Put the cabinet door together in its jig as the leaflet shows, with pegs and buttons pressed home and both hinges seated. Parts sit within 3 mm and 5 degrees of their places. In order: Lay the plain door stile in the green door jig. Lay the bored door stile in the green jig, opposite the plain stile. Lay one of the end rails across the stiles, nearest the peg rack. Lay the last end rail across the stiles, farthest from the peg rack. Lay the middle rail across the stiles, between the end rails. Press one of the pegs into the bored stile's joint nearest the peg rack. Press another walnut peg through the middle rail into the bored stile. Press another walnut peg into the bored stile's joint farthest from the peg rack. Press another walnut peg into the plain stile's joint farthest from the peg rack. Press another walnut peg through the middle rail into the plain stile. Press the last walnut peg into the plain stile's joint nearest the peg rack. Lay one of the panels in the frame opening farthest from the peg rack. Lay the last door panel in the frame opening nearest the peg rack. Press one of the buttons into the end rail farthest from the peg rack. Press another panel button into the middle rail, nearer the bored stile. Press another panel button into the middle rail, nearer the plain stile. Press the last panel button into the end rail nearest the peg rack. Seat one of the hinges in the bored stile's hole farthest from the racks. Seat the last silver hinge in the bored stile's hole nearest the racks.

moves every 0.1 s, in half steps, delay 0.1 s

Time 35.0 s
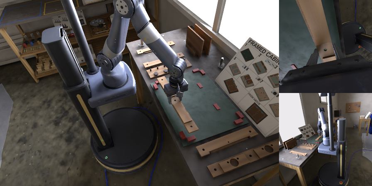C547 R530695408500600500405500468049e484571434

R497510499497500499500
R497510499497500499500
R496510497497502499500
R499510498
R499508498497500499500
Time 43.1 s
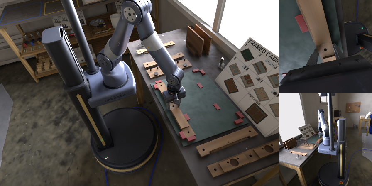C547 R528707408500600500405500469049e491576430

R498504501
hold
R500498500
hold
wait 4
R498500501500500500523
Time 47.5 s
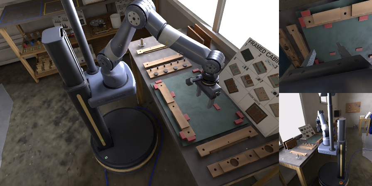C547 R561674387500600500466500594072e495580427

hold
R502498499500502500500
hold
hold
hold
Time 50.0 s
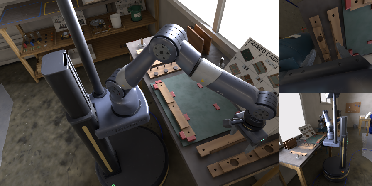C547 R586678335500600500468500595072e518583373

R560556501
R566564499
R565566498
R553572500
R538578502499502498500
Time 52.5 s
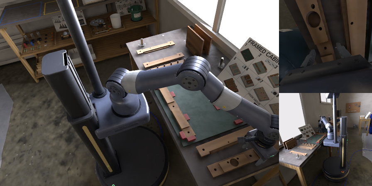C547 R604708334500600500469500595072e537610368

R498508501
hold
hold
hold
R498498501500500500460
R498498501500500500460
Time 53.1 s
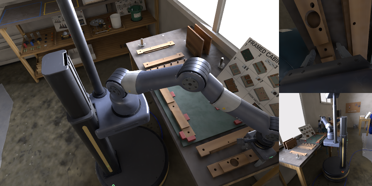C547 R604710335500600500469500595070e538611368

R498498501500500500460
R498498501500500500460
R500498500500500500460
R500498500500500500490
R498498501500500500490
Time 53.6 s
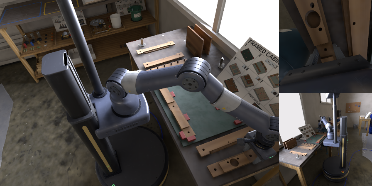C547 R604710334500600500469500595049e538611368

R498498501500500500490
hold
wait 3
R497480499
R494458497
R489436492
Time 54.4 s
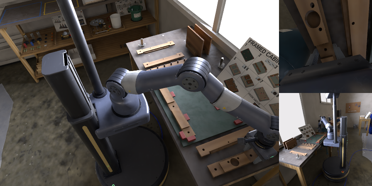C547 R604706334499600500469500595049e537609368

R481428490
R460436486
R437458482
R424470479
R421478482
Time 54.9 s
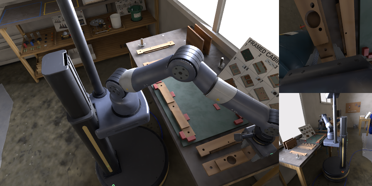C547 R589692329500600500469500595049e527595368

R430482498500496500500
R439486514500490500500
R457490529500482500500
R471494535500476500500
R482494542500472500500
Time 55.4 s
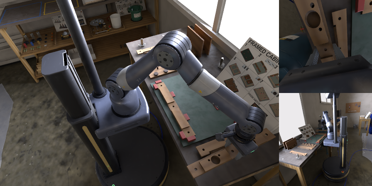C547 R578690334500600500458500591049e518584371

R486496549501472502500
R486496553500472500500
R486498553500472500500
R487496551500474500500
R487496551500472500500
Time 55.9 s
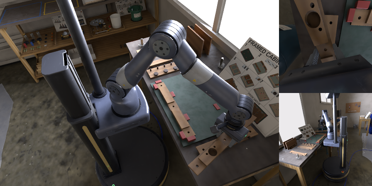C547 R574689349500600500433500574049e515579378

R486496549500472500500
R488496548500472500500
R486496549501472502500
R486496552500472500500
R486496552500474500500
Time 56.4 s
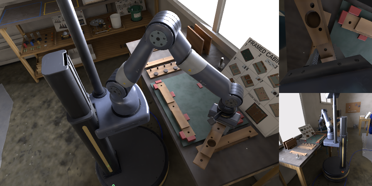C547 R571689363500600499416500554049e512575385

R486496549502474499500
R488498548502472499500
R489500550500472500500
R490500552501472502500
R493498552500472500500
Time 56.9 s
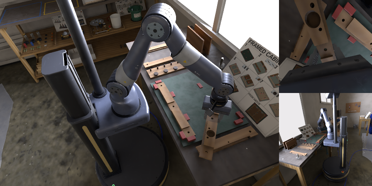C547 R568689375500600500405500533049e510572392

R497498557500472500500
R503498563500472500500
R510502568500472500500
R520504572499474498500
R525504573497474499500
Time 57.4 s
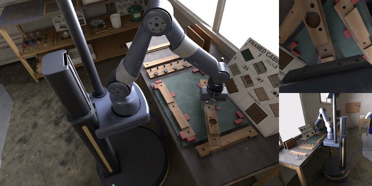C547 R571690394500600499400500504049e511572400

R529506576498472501500
R529506576500472500500
R526508575500472500500
R526506575499472498500
R528506574499474498500
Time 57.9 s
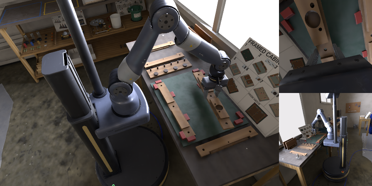C547 R578692413500600497402500481049e517575409

R535514565500480500500
R537526550500486500500
R533530534
R521524518
R510512506
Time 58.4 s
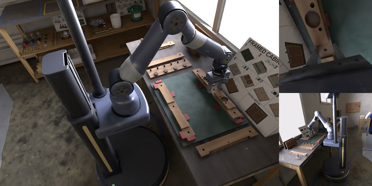C547 R587698425501600497405499469049e525583416

hold
hold
hold
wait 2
R499498498500498500500
hold
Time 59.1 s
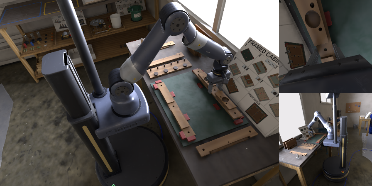C547 R587699425501600497405500469049e525583416

hold
R499498498
R499500498
R499504498
R497508499
R497508499
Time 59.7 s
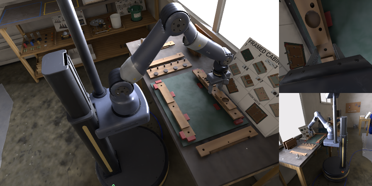C547 R587700425501600497405500469049e526584416

R497508499
R499508498
R499506498
R499502498
R497500499
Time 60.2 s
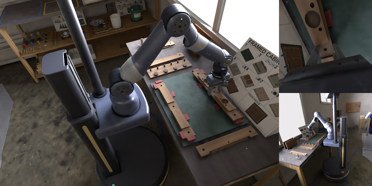C547 R587703425501600497405500469049e527585416

hold
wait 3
R498498501
hold
R498498501
R497498502
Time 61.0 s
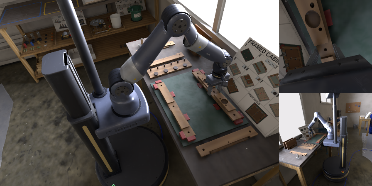C547 R587703425501600497405500469049e527585416

hold
R497498502
hold
R498498501
R498496501
R499496503
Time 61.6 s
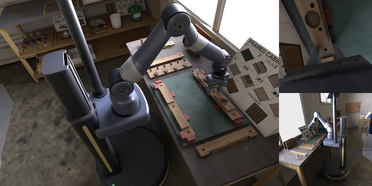C547 R587703426501600497405500469049e527585417

R497498502
hold
R499498498
hold
hold
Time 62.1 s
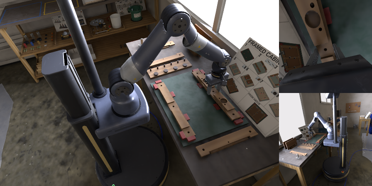C547 R587703426501600497405500469049e527585417

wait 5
R497498499501500502500
R499500498
R500502500503500501500
hold
R499500498
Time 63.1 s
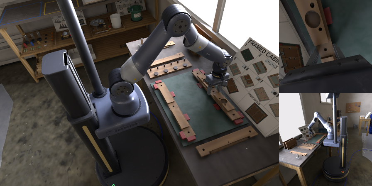C547 R587704426500600498405499469049e528586417

R499500498503502501500
R500500500
R500500500
R497500499503500501500
hold
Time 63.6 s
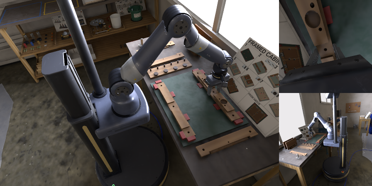C547 R587704427499600499405499470049e528586416

hold
hold
R500498500
hold
R500498500
R502498499
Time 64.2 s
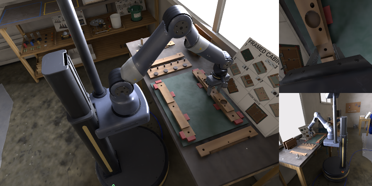C547 R587704427499600500405499470049e529586416

R502498499
R500498500
R500498500
R502498499
R503498501
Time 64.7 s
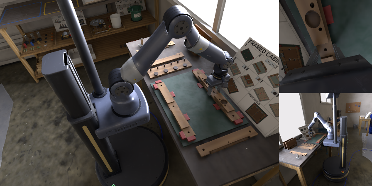C547 R588705427499600500405499470049e529587416

hold
R499498498
R498498501
hold
hold
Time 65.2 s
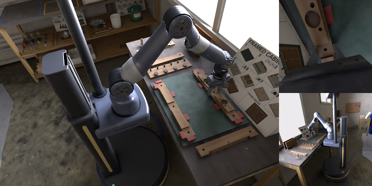C547 R588705427499600500405499469049e529587416

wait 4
R499500498
R497504499
R498504501
R498504501
R500504500499500498500
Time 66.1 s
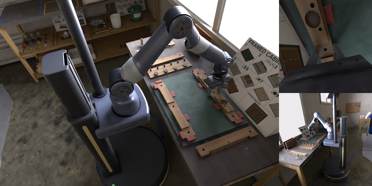C547 R588706427499600501405499469049e530587416

R500504500
R500504500
R500504500
R500504500
hold
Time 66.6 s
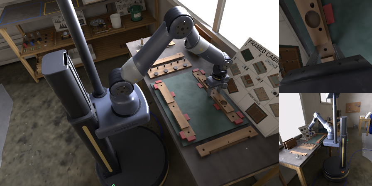C547 R588707427500600499405500469049e530588417

hold
R499502498503500501515
R499500498
hold
R500498500500500500500
hold
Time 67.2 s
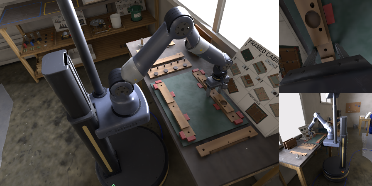C547 R588707427500600500405500469064e530588416

R497498499
hold
hold
hold
R497480499
R496458497
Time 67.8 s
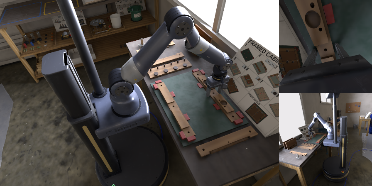C547 R588706427500600500405500469064e529587416

R492440491500502500500
R489432481500508500500
R489446476500518500500
R488466475501526502500
R491478471501532502500
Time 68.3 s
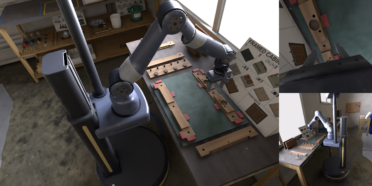C547 R586692422500600500402500481064e521579413

R490482466500532500500
R488486466500532500500
R488486466500532500500
R489486465500532500500
R489484465500532500500
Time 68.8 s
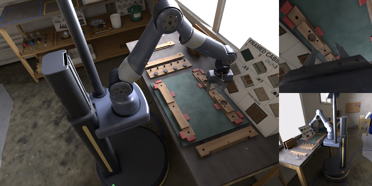C547 R583688414500600501400500509064e518576408

R489484467500530500500
R489484465498530501500
R491486464498532501500
R491488464500532500500
R491490464500532500500
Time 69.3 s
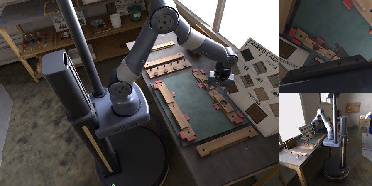C547 R581685405500600500407500538064e514573404

R491490464500532500500
R493492458500532500500
R496494452500532500500
R498498451500532500500
R498500448500532500500
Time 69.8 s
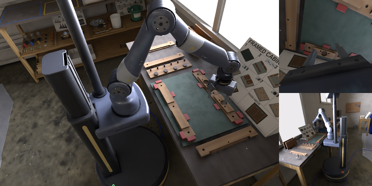C547 R579683393500600501423499564064e512573399

R500502447500530500500
R501502444498532501500
R502502446498532501500
R503500448500530500500
R501500461500524500500
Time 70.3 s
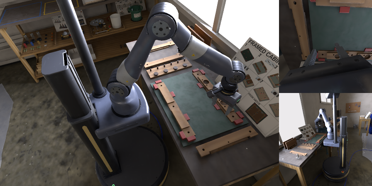C547 R580683379500600501446499584064e514574393

R501502474500516500500
R500500488499508498500
hold
R497498499
hold
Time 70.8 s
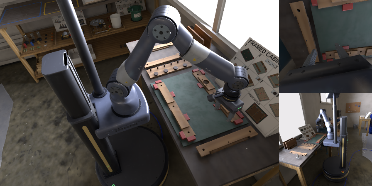C547 R580684374500600501454500589064e514575391

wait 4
R501500502
hold
hold
hold
R501506486500504500500
R504514470500508500500
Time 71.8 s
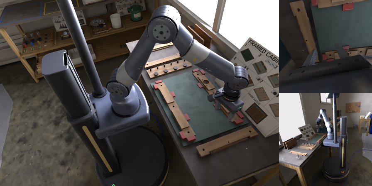C547 R580684373500600501455500589064e515575391

R507524455500510500500
R510532444498512501500
R513536438498514501500
R511538441500512500500
R509548451500510500500
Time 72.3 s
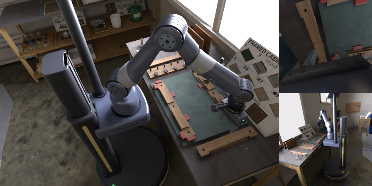C547 R583693359499600500465499594064e521582383

R510554465
R507546480499502498500
R500532491499502498500
R498518497
hold
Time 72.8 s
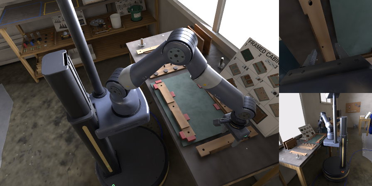C547 R585704353500600500468500595064e527589378

hold
hold
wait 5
R498504501
R498510501
R498516501
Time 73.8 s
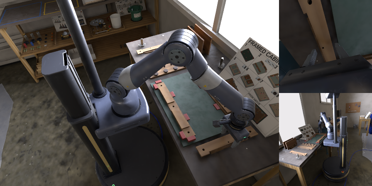C547 R585705353500600500468500595064e527590378

R499516498
R499518498
R499518498
R498516501
R498510501
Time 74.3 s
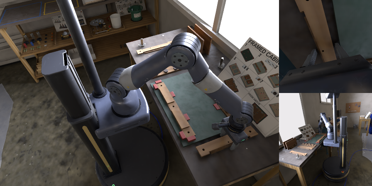C547 R585710353500600500468500595064e529592377

hold
hold
R497500499500498500460
R497500499500498500460
R498500501500500500460
